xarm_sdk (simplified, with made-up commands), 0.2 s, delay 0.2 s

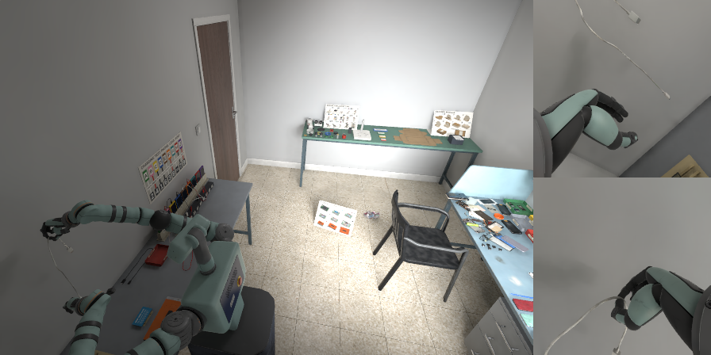R 646 105 1381, 39 37 -85, 92 -7 39, 0, tips 15 32 90, 16 43 92, 6 38 54. L 500 238 1145, 34 -1 -94, -94 0 -34, 28, tips 12 -18 104, 17 -59 105, 4 -60 105. Base. Camera -351 636 2147, 18 -81 -55, -98 -21 -1
right.set_servo_cartesian([646.3, 105.2, 1381.0, 155.3, -21.5, 95.3])
right.set_gripper_position(0)
right.move_thumb(14.6, 32.2, 90.3)
right.move_index(15.8, 43.4, 92.0)
right.move_middle(5.5, 37.7, 54.2)
left.set_servo_cartesian([500.4, 237.7, 1145.3, -160.0, -0.4, -90.4])
left.set_gripper_position(300)
left.move_thumb(12.0, -18.5, 104.2)
left.move_index(17.2, -59.4, 105.0)
left.move_middle(3.6, -59.7, 105.1)
base.move(0.0, 0.0, 0.0)

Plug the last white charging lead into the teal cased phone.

right.set_servo_cartesian([628.1, 98.6, 1381.7, 155.2, -21.5, 95.3])
right.move_thumb(15.4, 36.3, 88.7)
right.move_index(16.6, 39.0, 89.8)
right.move_middle(5.5, 37.7, 54.1)
left.set_servo_cartesian([501.2, 236.7, 1145.3, -160.0, -0.4, -90.4])
left.set_gripper_position(301)
left.move_thumb(12.2, -18.5, 104.2)
left.move_middle(2.9, -60.2, 105.0)
base.move(0.0, 0.1, 0.0)
